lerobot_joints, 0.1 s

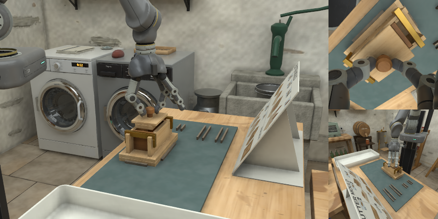R joints -26 32 -30 122 23 37 -63, 519 4 153, 4 1 -100, 90 43 4, 24, tips 0 -24 175, 30 107 171, 0 23 177, -30 100 175. Torso joints 863. Base. Camera 570 -1037 502, 0 95 -32, 100 0 -1
{"j1.pos": -26.5, "j2.pos": 31.9, "j3.pos": -30.4, "j4.pos": 122.0, "j5.pos": 23.1, "j6.pos": 36.6, "j7.pos": -62.6, "grip.pos": 16, "thumb_x.pos": 0.0, "thumb_y.pos": -23.7, "thumb_z.pos": 175.3, "index_x.pos": 30.3, "index_y.pos": 107.0, "index_z.pos": 171.0, "middle_x.pos": 0.0, "middle_y.pos": 23.2, "middle_z.pos": 177.4, "ring_x.pos": -30.3, "ring_y.pos": 99.6, "ring_z.pos": 174.8, "t1.pos": 863.5, "forward.pos": 0.0, "left.pos": 0.0, "turn_left.pos": 0.0}

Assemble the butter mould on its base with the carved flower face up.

{"j1.pos": -26.2, "j2.pos": 31.8, "j3.pos": -30.2, "j4.pos": 122.1, "j5.pos": 23.5, "j6.pos": 36.2, "j7.pos": -62.8, "grip.pos": 6, "thumb_x.pos": 0.0, "thumb_y.pos": -6.5, "thumb_z.pos": 168.3, "index_x.pos": 30.3, "index_y.pos": 109.0, "index_z.pos": 170.0, "middle_x.pos": 0.0, "middle_y.pos": -4.5, "middle_z.pos": 166.2, "ring_x.pos": -30.3, "ring_y.pos": 99.3, "ring_z.pos": 175.0, "t1.pos": 863.5, "forward.pos": 0.1, "left.pos": 0.0, "turn_left.pos": 0.0}
